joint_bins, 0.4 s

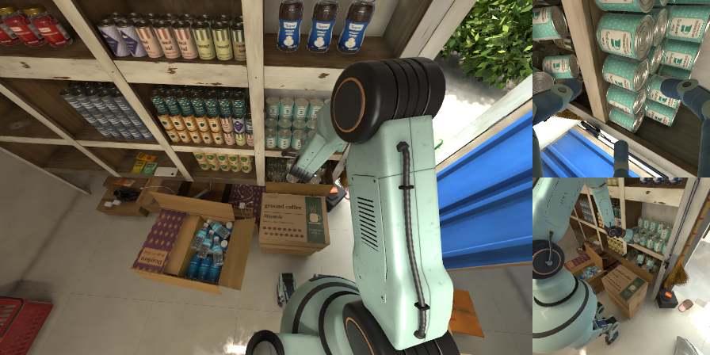R joints -15 39 121 39 -47 12, 577 45 460, 80 -25 -55, 36 -53 77, 90, tips 0 -53 146, 46 26 147, -46 27 146. Torso joints 288. Base. Camera 40 213 1079, 52 2 -85, 4 -100 0

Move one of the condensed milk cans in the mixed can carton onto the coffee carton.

134 134 133 95 133 106 157 128 128 128 127 127 128 128 128 128 128 128 128 128
